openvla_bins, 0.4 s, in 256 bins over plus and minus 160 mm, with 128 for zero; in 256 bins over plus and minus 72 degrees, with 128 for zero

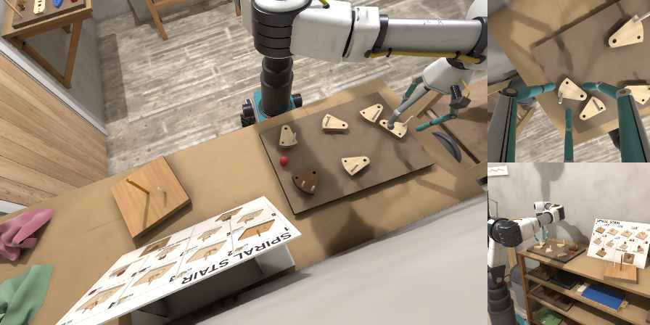R 449 -116 615, 10 43 90, -79 -52 33, 65, tips 0 -39 200, 34 19 200, -34 19 200. Base. Camera 621, -10 -43 -90

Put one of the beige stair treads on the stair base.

130 137 145 128 128 128 96 128 128 128 128 128 128 128 128 128 128 128 128
